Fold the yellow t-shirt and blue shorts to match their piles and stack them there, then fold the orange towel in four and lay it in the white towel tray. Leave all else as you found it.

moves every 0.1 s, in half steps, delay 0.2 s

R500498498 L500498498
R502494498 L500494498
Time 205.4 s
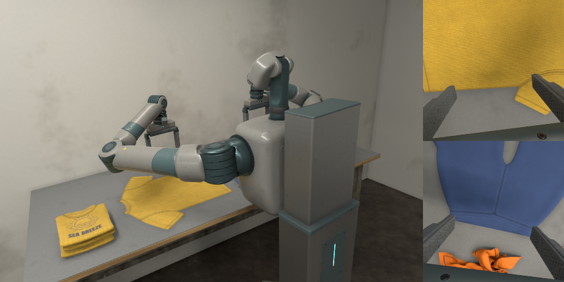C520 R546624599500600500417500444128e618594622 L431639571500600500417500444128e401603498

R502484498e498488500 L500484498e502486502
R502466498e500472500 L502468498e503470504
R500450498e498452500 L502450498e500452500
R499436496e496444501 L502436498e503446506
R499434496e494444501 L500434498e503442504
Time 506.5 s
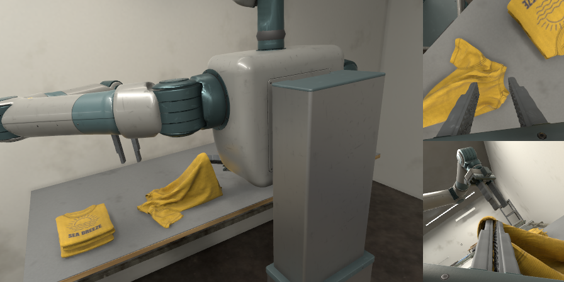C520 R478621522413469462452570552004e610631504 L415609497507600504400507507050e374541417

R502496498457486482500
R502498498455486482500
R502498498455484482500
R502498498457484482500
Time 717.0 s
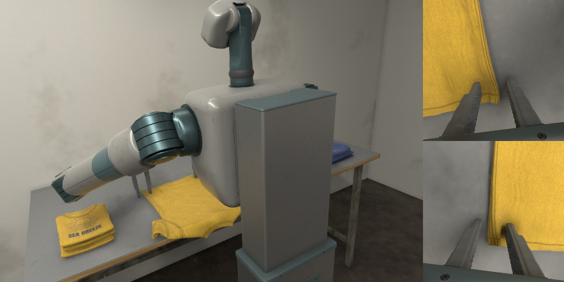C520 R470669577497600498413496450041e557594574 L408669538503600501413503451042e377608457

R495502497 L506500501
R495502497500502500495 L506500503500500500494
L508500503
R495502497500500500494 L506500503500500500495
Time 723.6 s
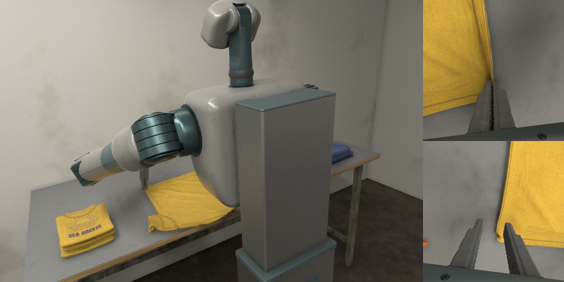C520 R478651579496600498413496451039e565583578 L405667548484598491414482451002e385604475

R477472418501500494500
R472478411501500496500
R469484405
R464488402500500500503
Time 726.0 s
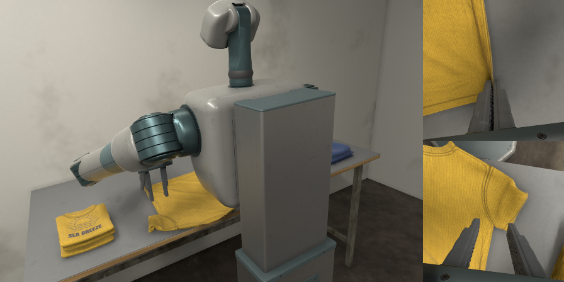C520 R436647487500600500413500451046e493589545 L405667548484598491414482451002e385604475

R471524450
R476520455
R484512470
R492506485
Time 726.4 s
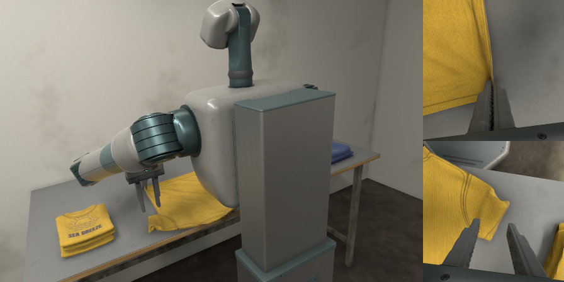C520 R430651478500600500413500450046e487591538 L405667548485598491414482451002e385604475

hold
hold
hold
R504530499500512498505
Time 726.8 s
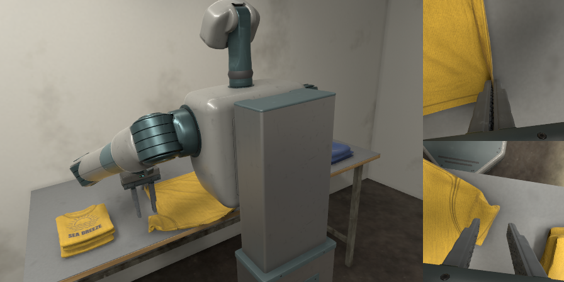C520 R428652475500600500413500450046e486592536 L405667548485598491414482451002e385604475

R506562497501524496500
R506576497501528496500
R506570497501526496497
R504552497502520498500
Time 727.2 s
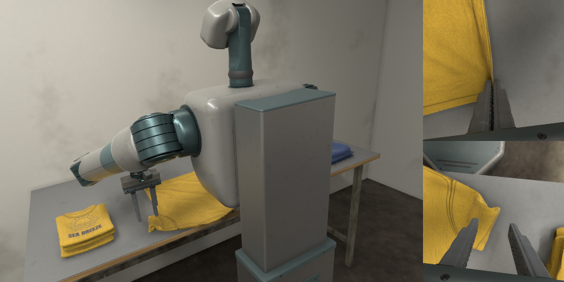C520 R428660475502600500409502459051e487597534 L405667548485598491414482451002e385604475

R504536497502514500500
R503524495502508500500
R504516497500506500500
R504508497500504500500
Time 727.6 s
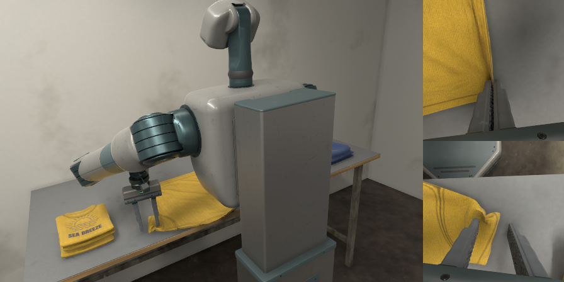C520 R429668474503600501405503468048e487602532 L405667548485598491414482451002e385604475

R504504499
hold
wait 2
R504500499500500500494
R506498499500500500488
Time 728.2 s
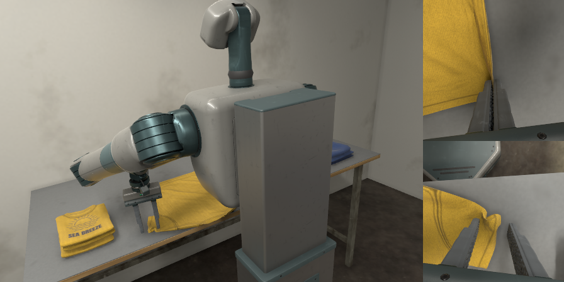C520 R429669474503600501405504470048e488603532 L405667548485598491414482451002e385604475

R508498501
R508500501500500502494
R510500501
R510500501500500500493
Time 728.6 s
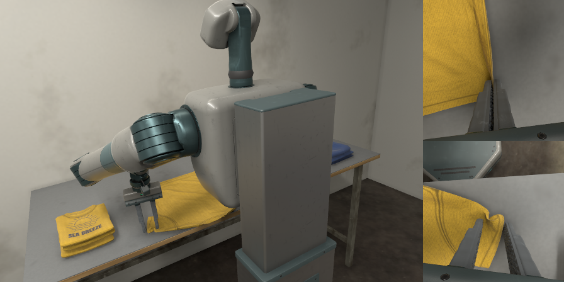C520 R430669474504600501405504470030e488603532 L405667548485598491414482451002e385604475

R510500501
R510500501500500500494
R510500501
R510500501500500500494
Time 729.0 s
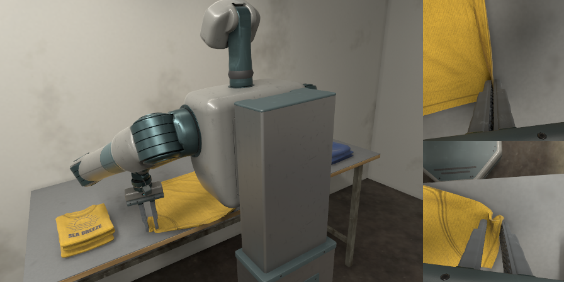C520 R431669475504600501405504470017e489603533 L405667548485598491414482451002e385604475

R510500501
R510500501498500500496
R510500503
R510500501
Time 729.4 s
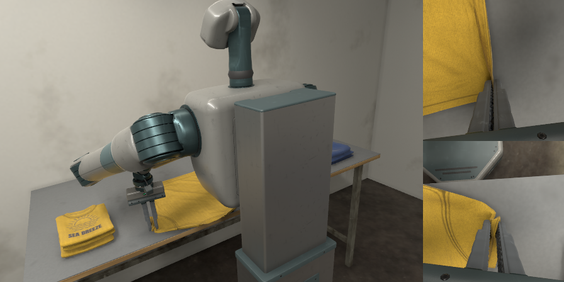C520 R432669475504600501405504470007e489603534 L405667548485598491414482451002e385604475

R510500501500500500500
R510500501500500500495e503496506
hold
R506498501
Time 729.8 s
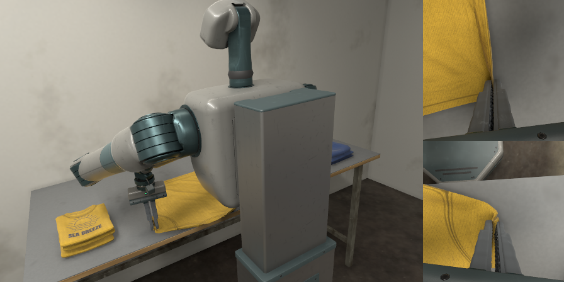C520 R433669475503600501405503470003e490603535 L405667548485598491414482451002e385604475

R500488498
R495472495
R491460491
R491456491
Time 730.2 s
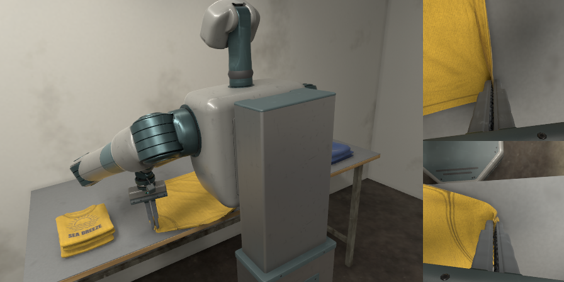C520 R433667475503600501405504470003e490602535 L405667548485598491414482451002e385604475

R493468495
R497482496
hold
hold
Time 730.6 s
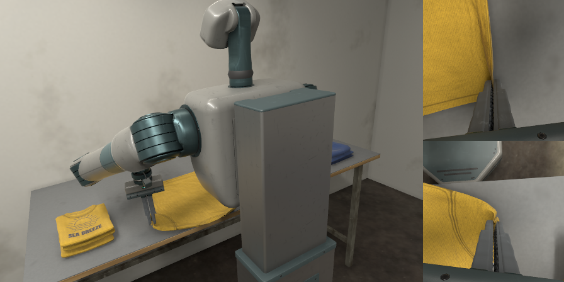C520 R431662474504600501405504470003e488599534 L405667548485598491414482451002e385604475

hold
R504490499500498502500 L504494499
R504482501501496504500 L504490499
R506474503499496506500 L504484499498500502500e497482510
R508470503499496506500 L506482501e496472515
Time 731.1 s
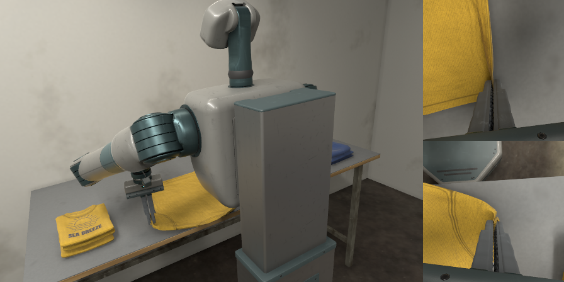C520 R431661474503600501405503470003e488599535 L405666548485598491414482451002e385603475

R513466504497494505500 L506480503499500504500e498472516
R517466508497494505500 L510480503e498472514
R524464511497492506500 L513480504498500502500e502474518
R528464514497492506500 L515478504498500502500e503472520
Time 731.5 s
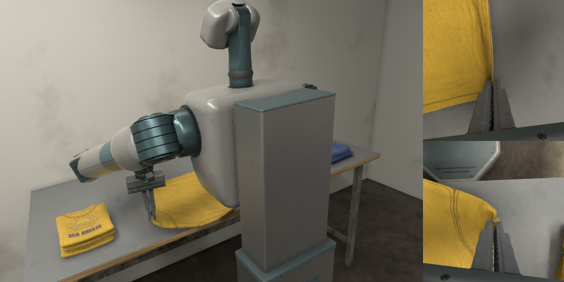C520 R432656475500600500406500467003e489597538 L406664549483598491415481452002e385599477

R535466517495492507500 L517478508497500505500e510472527
R541468523495492507500 L521480509e510470527
R548470524495492509500 L524480513497500505500e514470530
R552472527497492508500 L526482513e514470530
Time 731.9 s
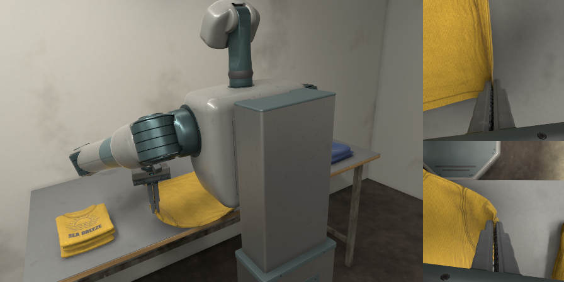C520 R437651478496600497407495463003e494595544 L408661550481598489415479452002e385594480

R559476530497492508500 L528482514499500504500e516470530
R563480534497492508500 L532484514499500504500e523478533
R567486535495490509500 L533486518499500504500e527482535
R570494537495490509500 L535492517499500504500
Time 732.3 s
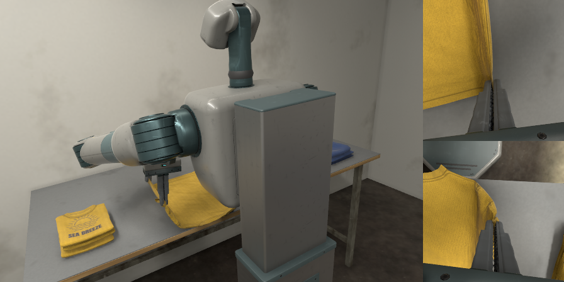C520 R445646483491599495410489459003e504595553 L412658552479597488416476452002e388589485

R572502539495490509500 L535494519499500504500
R572508537497490508500 L535498517499500504500e533488536
R571512535497490508500 L535502517497500505500e533478536
R567518535497492508500 L532504516499500504500e531478534
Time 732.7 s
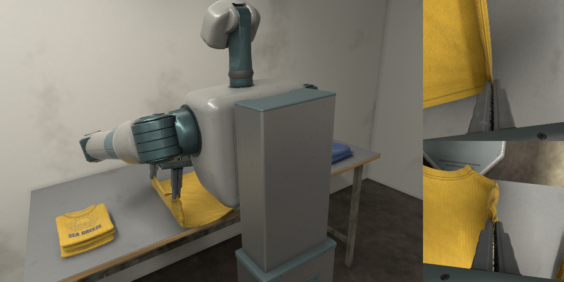C520 R457646489485599492413483454003e518597561 L417657555477597487416474452002e392588490

R563524534497492508500 L530506516499500504500e532490530
R559528530497492508500 L528508514499500504500
R554532527497492508500 L526512511499500504500
R548534524497492508500 L523514509499500504500
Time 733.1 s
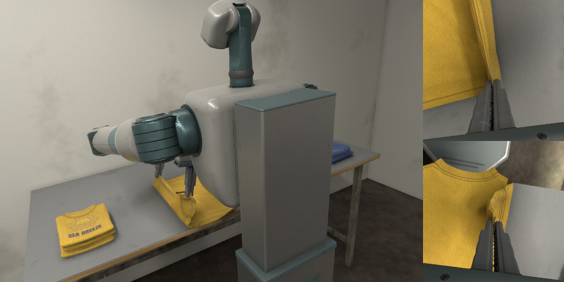C520 R468649495481597489416478450003e534600567 L422658558475596486417471453002e397585496

R541536521497492508500 L519514507499500504500
R535536517499492508500e582516509 L515514508
R528536512499492508500 L513516506498500502500
R521536509499492508500 L511516505498500502500
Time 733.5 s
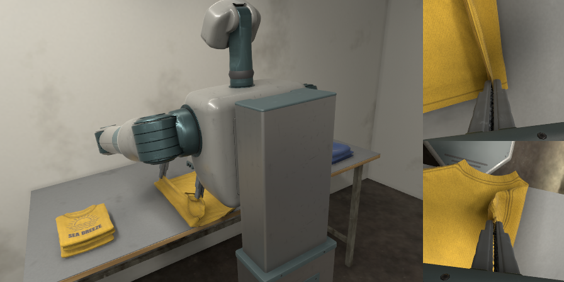C520 R475655500476596486420473447003e550604569 L426660560473595485418469453002e402587498

R515534506499494508500 L508516501499500504500
R513532504499494506500 L506514501
R508528501499496506500 L504512499
R504524501499496506500 L502510500498500502500
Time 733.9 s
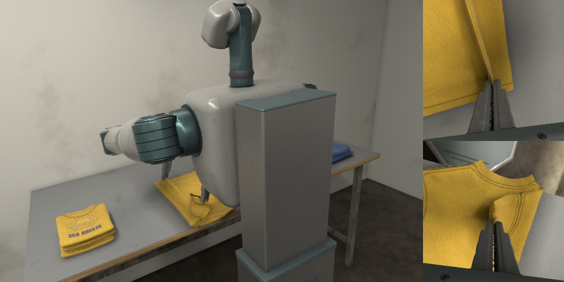C520 R479661501473595485424469444003e559607569 L428664561471594484418467453002e405588500

R502516498 L500508498
R502508500
hold
hold
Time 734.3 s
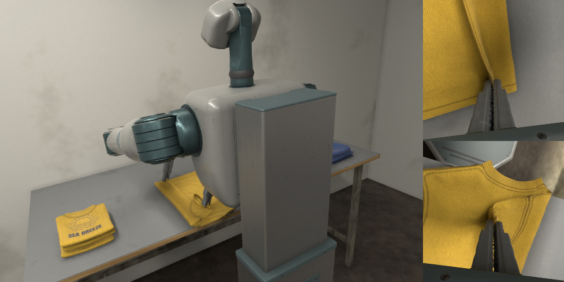C520 R480665502470594483426466442003e563609568 L428665562470594483418465454002e406589501

hold
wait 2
R497498496
hold
hold
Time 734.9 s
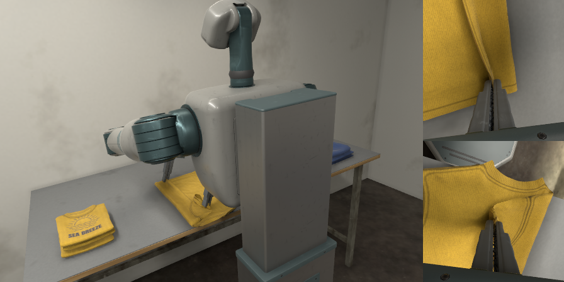C520 R480665502470594483426466442003e563609568 L428666562470594483418465454002e406589501

hold
hold
R508498503503500494514 L508496501503500495514
R519498509507500489519 L515496506507500489520
R530498514508500485500 L524496511510500484500
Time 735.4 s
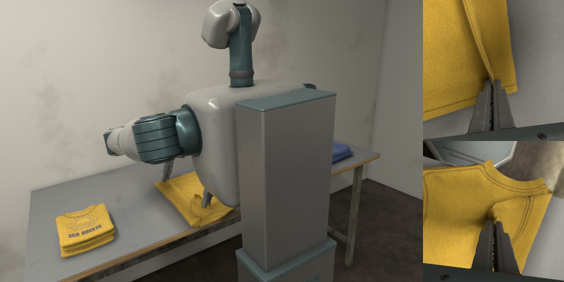C520 R480665502470594483426466442006e563609568 L428666562470594483418466454004e406589500

R537498519510500483500 L528498512512500482500
R541496521511500480500 L532496514511500480500
R543492520513500478504 L534490515511500478504
R539476519513500478500e468460517 L530474516511500478500
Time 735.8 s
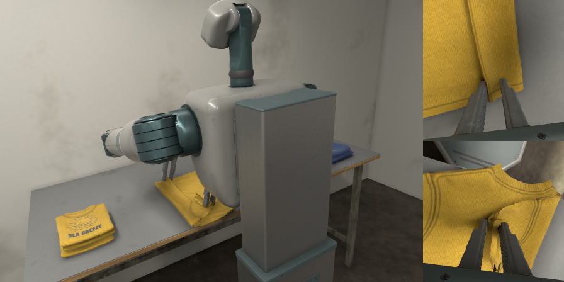C520 R484665505478597488423475441022e561606570 L432665564478597488416475452022e404590499

R532460516511500478506 L526458513511500478506
R522440511511500480500 L517440508511500480500
R515430506510500483500 L510430501510500483500
R516440512506500487500 L502440488507500489500
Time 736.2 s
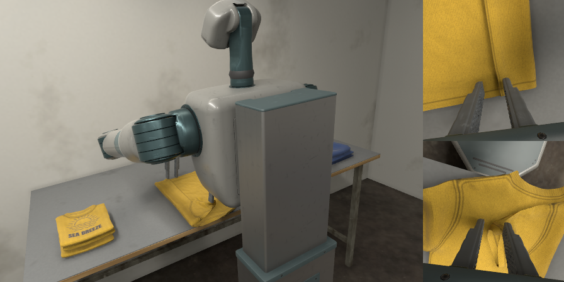C520 R491661508490599494421489440032e555599572 L437661566490599494414489451032e400590496

R523460521503502492500 L494458475503500494500e469482480
R529476532501504496500 L493472463
R533482538502506498503 L490476457502500498503
R534482540502506498500 L491474449
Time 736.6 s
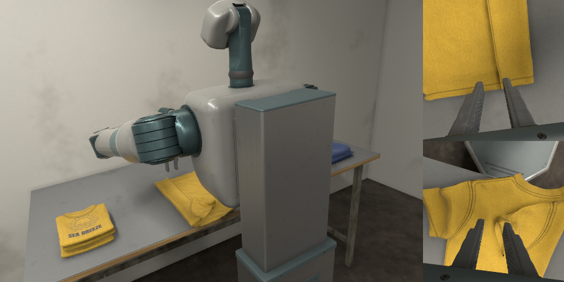C520 R494652511497600498420496440032e553592574 L437652564497600498413496451032e394587493

R534482542502506498500 L490470443
R533482546500506498500 L493468436500500498500
R531482548500506498500 L498468430500500498504
R529482552502508498500 L506470425499500496500
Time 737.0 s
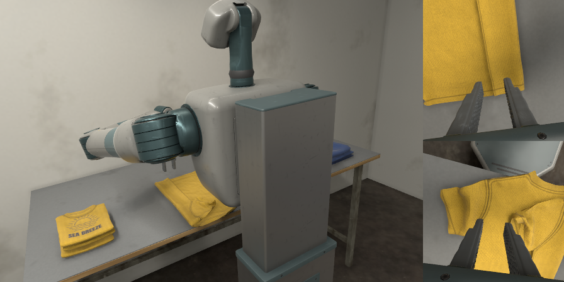C520 R499649518498600499418498443035e563588576 L436648556497600499413497451035e388586487

R528482557502508498504 L515474421
R524484559502508498500 L527480420500498498500
R519488562502510498500 L541488420500498498500
R511490565502508498500 L554494422500496498500e492508489
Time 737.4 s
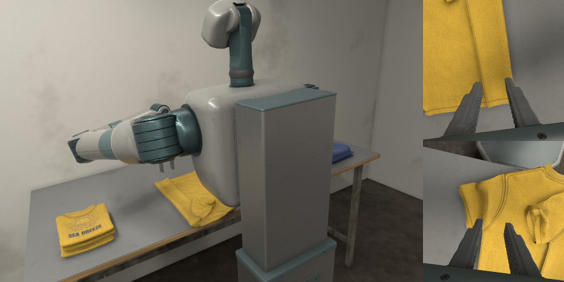C520 R504646527499600499416498446039e574584577 L437643544499600500413499451039e382586480

R503492568502506498500 L564498425500494498504e500496502
R493496570 L573498427498494500500e508496513
R488498572502502500505 L577498431498494500500e517500522
R482498571 L584500434498494498500e524490531
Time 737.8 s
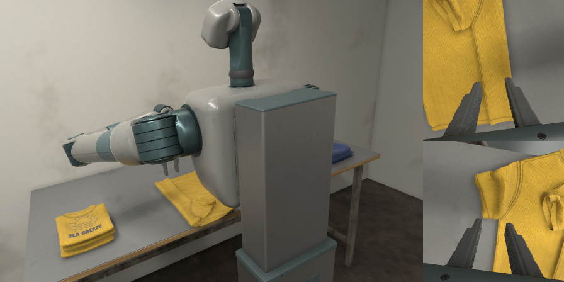C520 R506645539500600499413500450039e581580577 L446642531499600501414500448043e381586479

R480498571500502500496 L586500438498492498500e530484538
R475498570 L591498443500492498500
R473498568 L592498451500492500503
R471498569502500502500 L596500461500492500500
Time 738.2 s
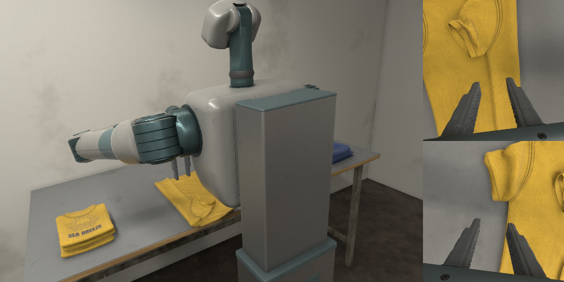C520 R502645551500600499413500451040e583579577 L460642521499600500417500445043e386584485

R469498569 L599504472498492498500e569498561
R469498567 L600508482498492498500e574484565
R467498565502500500504 L600510492500494498500e577486562
R464498561 L597514501500494500500
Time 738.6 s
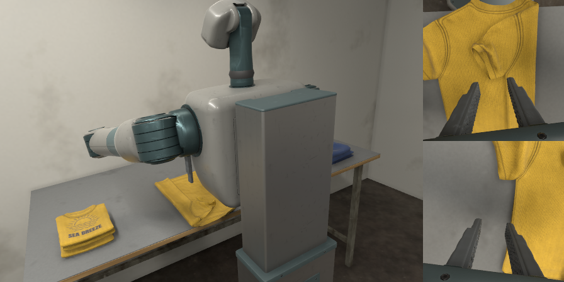C520 R497645563500600499413500451040e580578578 L476643515499600500419499441046e397584496

R462500558502500500497e464494505 L594516507500494500500
R456504550e456498504 L588518512500494500500
R451510543e456498504 L585518515502494498500
R446514534 L579518517502496498500
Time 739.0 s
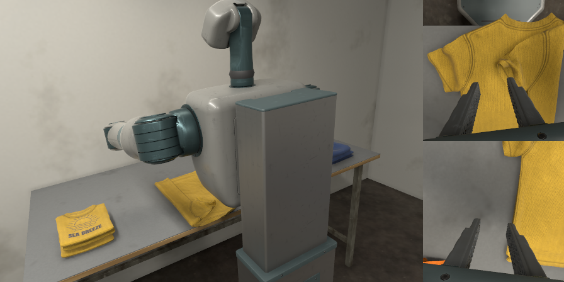C520 R491645574500600499413500451041e575577578 L493646516499600499422499438046e412585505

R443518528 L573516520502496498504
R442520522 L568514523
R446524518 L562514524502496500497
R449524513 L556514525
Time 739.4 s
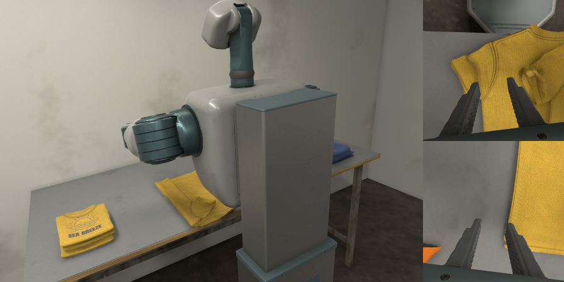C520 R483648580501600499413500451041e566578579 L506649519499600500423499436050e424588510

R451522511 L550512523500496500500
R451520509 L543512520
R454520506 L537510517
R468514502 L524506511
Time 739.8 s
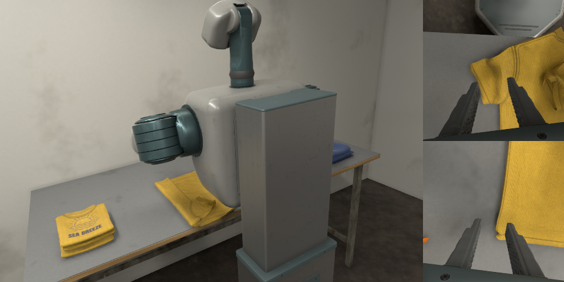C520 R474652583501600499413500451041e557580578 L515651524499600499425499434047e434590513

hold
hold
hold
L500498498
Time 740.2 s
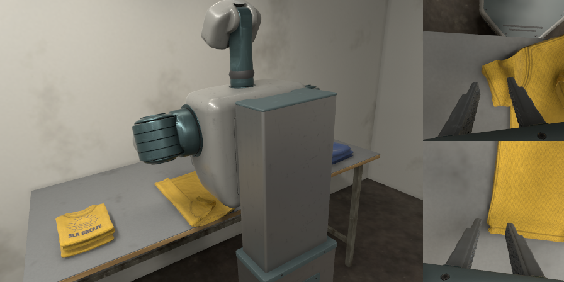C520 R469655583500600500413500451041e553581577 L519653526499600499425499434047e437590514

hold
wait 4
R500526500498500502500 L502530500500498500503
R500552502499500504500 L505562503498496502500
R500564502499500504500 L506576503496494503495
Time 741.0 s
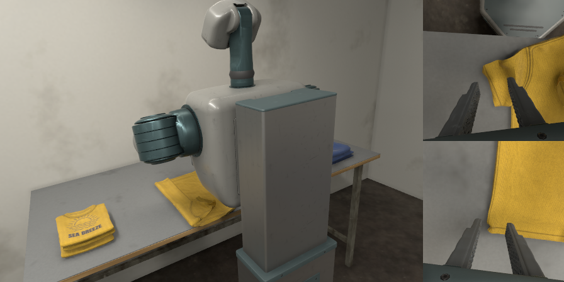C520 R469655583500600500413500451041e553582577 L519653526499600500425499434049e437591514

R500556502499500504500 L507568505
R500542500 L506550501498496502500
R500530498 L504536499e510514497
R500520498500500502500 L502524500
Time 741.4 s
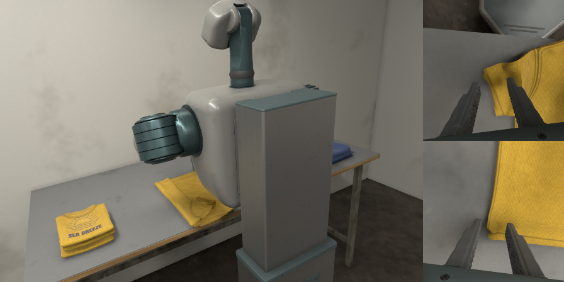C520 R469665584498600498413497451041e554588576 L520664527498600497427497432045e439597512

R500514498 L502516500
hold
L500504498
hold
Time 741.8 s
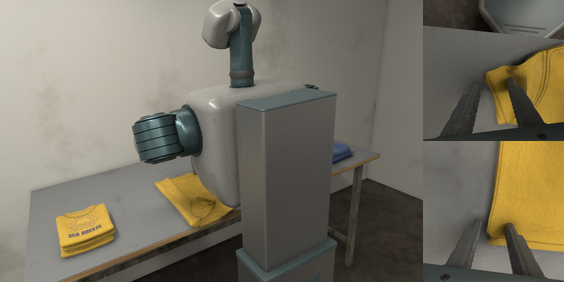C520 R469669584497600498413496451041e555590575 L521669528497600497427496431045e440599512

hold
hold
R497500496500500500495 L497500496500500500495
R495500495500500500490 L495500495500500500489
L495500495
